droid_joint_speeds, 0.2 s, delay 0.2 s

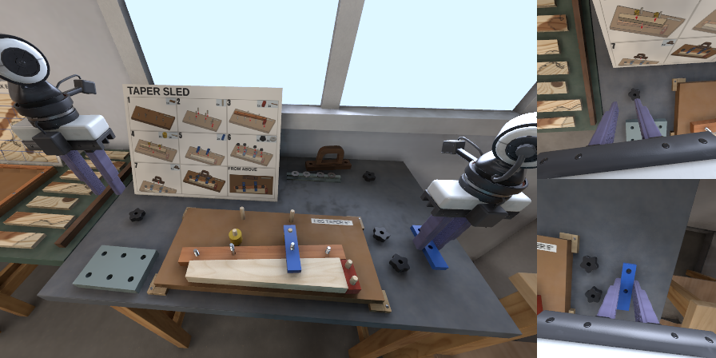R joints 109 70 -112 114 -85 85 -136, 400 -339 37, 0 0 -100, -2 -100 0, 25. L joints 121 61 -117 93 104 -90 32, 469 379 113, 0 0 -100, 5 -100 0, 35. Torso joints 325. Base. Camera 153 3 440, 74 3 -67, 3 -100 0

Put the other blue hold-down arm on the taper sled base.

[0.09, -0.38, 0.22, 0.14, 0.26, 0.13, 0.46, 1.00, 0.00, -0.01, 0.00, -0.01, 0.00, 0.00, 0.01, 0.72, -0.001, 0.000, 0.000, 0.00]
